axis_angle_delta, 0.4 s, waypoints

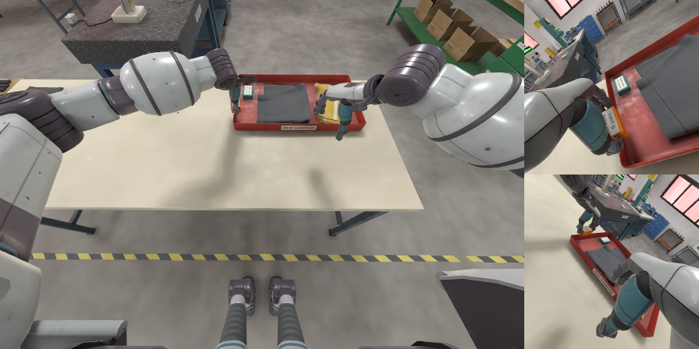R 605 -224 196, 0 -1 -100, 91 41 0, 100, tips 21 -3 153, 30 118 155, 6 118 154. L 820 119 93, 0 1 -100, -99 -11 0, 66, tips 21 -15 153, 30 -101 155, 6 -101 155. Base. Head 0 62. Camera 175 0 633, 47 0 -88, 0 -100 0

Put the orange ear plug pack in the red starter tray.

right position: 0.0 0.0 0.0; rotation: 1.00 -0.03 0.02 0.1; thumb: 0.0 0.0 0.0; index: 0.0 0.0 0.0; middle: 0.0 0.0 0.0
left position: 2.0 -3.2 -1.7; rotation: -0.02 -0.12 -0.99 5.8; gripper: 5.1; thumb: 0.0 -1.0 0.0; index: 0.0 0.6 0.0; middle: 0.0 0.4 0.0
base: 0.0 0.0 0.0
head: -0.1 -0.1
